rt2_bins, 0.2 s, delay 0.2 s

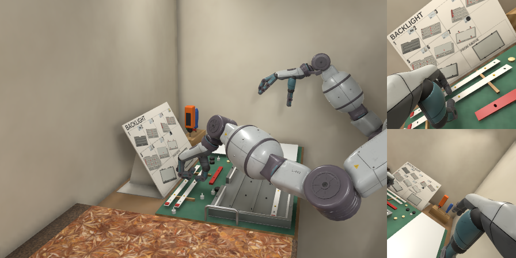R 585 -482 275, 38 3 -93, 92 8 38, 119, tips 21 -14 152, 30 130 154, 6 130 155. L 827 32 38, 0 0 -100, -100 0 0, 4, tips 24 -41 133, 27 -76 135, 9 -54 93. Base. Camera 444 1195 599, 30 -91 -28, -95 -31 -1

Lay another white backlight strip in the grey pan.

0 128 128 128 128 128 128 0 128 128 128 128 128 128 128 128 128 128 128 124 128 128 128 245 128 128 128 128 128 128 128 128 128 128 128 128
